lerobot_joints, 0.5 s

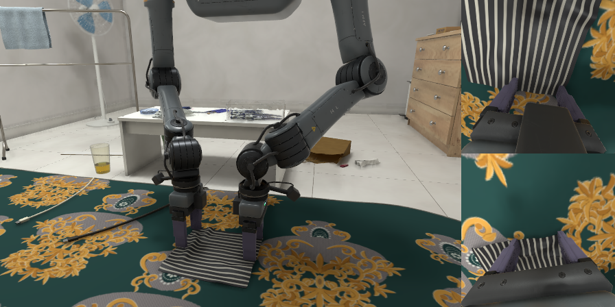R joints -4 3 -33 77 -1 -72 -54, 325 -64 161, 0 0 -100, -100 4 0, 77. L joints 11 17 -47 74 -45 -61 -2, 331 103 161, 0 0 -100, -100 -1 0, 81. Torso joints 8. Base. Camera 977 233 584, -92 -26 -29, -27 96 -1
{"right_j1.pos": -4.0, "right_j2.pos": 3.1, "right_j3.pos": -32.9, "right_j4.pos": 77.1, "right_j5.pos": -1.0, "right_j6.pos": -71.8, "right_j7.pos": -53.7, "right_grip.pos": 81, "left_j1.pos": 10.6, "left_j2.pos": 17.4, "left_j3.pos": -47.4, "left_j4.pos": 74.4, "left_j5.pos": -44.7, "left_j6.pos": -61.5, "left_j7.pos": -1.7, "left_grip.pos": 86, "t1.pos": 8.0, "forward.pos": 0.0, "left.pos": 0.0, "turn_left.pos": 0.0}

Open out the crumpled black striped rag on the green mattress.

{"right_j1.pos": -4.3, "right_j2.pos": 3.8, "right_j3.pos": -32.8, "right_j4.pos": 77.9, "right_j5.pos": -1.8, "right_j6.pos": -72.4, "right_j7.pos": -54.4, "right_grip.pos": 82, "left_j1.pos": 10.4, "left_j2.pos": 17.9, "left_j3.pos": -46.9, "left_j4.pos": 75.5, "left_j5.pos": -46.0, "left_j6.pos": -61.9, "left_j7.pos": -1.8, "left_grip.pos": 86, "t1.pos": 7.8, "forward.pos": 0.0, "left.pos": -0.2, "turn_left.pos": 0.0}
